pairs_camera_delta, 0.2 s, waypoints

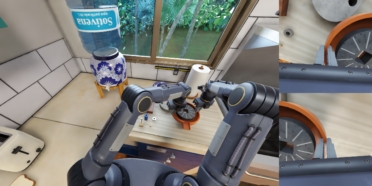R 421 126 709, 1 71 70, 99 -10 9, 6. L 240 140 700, 0 71 71, 99 -10 9, 6. Base. Camera 695, 0 -71 -71

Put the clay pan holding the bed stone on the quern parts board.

R: position x=+15 y=+6 z=-5 rotation rx=+0.2 ry=+0.4 rz=+0.7 grip=-6 | L: position x=+19 y=+9 z=-6 rotation rx=-0.3 ry=+1.0 rz=+0.7 grip=-6 | base forward=+0 left=+0 turn_left=+0.0
